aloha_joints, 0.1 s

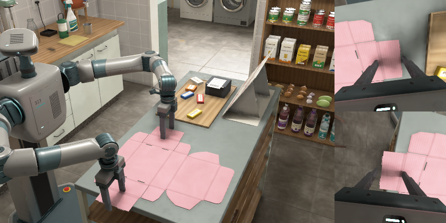R joints 107 43 -106 99 -77 81 -127, 625 -248 13, 0 6 -100, 1 100 6, 90. L joints 93 42 -86 98 -86 93 -124, 628 230 15, 0 -5 -100, 0 100 -5, 90. Torso joints 585. Base. Camera 1211 -1043 992, -35 77 -52, 91 41 -1
[1.623, 0.734, -1.501, 1.710, -1.497, 1.627, -2.165, 0.70, 1.859, 0.759, -1.856, 1.724, -1.348, 1.406, -2.213, 0.70, 0.585, 0.000, 0.000, 0.000]

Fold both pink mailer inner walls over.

[1.620, 0.727, -1.500, 1.714, -1.495, 1.622, -2.153, 0.70, 1.858, 0.746, -1.854, 1.724, -1.347, 1.405, -2.202, 0.70, 0.585, 0.000, 0.000, 0.000]
